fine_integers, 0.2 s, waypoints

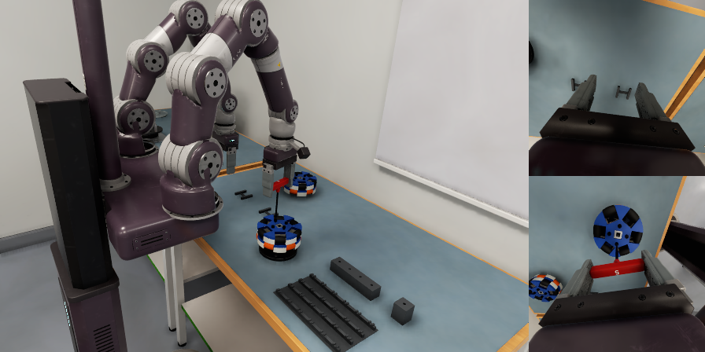R 365 -101 202, -1 0 -100, -97 -26 1, 83. L 356 187 163, -1 0 -100, 1 100 0, 70. Base. Camera -246 -859 669, 54 73 -41, 81 -58 4
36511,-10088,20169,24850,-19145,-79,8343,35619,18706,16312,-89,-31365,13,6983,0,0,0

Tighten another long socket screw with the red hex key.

36564,-9976,20196,28943,-12054,-70,7352,35626,18710,16308,-88,-31365,-1,6983,-3,-3,1
